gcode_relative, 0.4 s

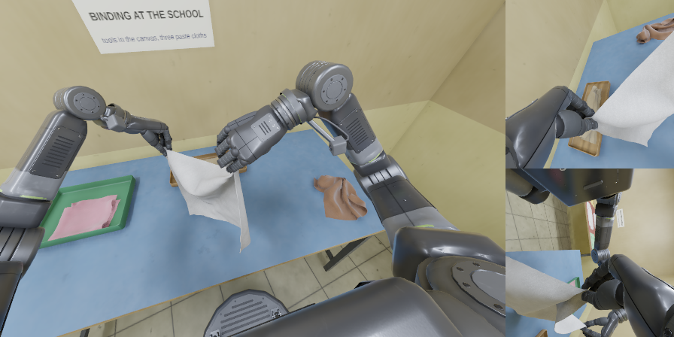R 332 -49 412, 41 46 -79, -61 78 15, 0, tips 14 39 125, 21 53 126, 4 52 127, -12 47 121, -27 49 110. L 553 132 307, -6 -6 -100, -58 81 -1, 0, tips 16 -44 125, 22 -55 127, 4 -49 126, -13 -47 122, -28 -49 109. Base. Camera 71 -22 672, 66 -19 -73, -27 -96 0

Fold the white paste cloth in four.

T1 G91 G1 X-5.9 Y-10.1 Z-25.6 A-0.8 B-5.2 C-0.6 S0.0
T2 G91 G1 X15.5 Y2.9 Z24.0 A6.2 B-7.6 C0.5 S0.0
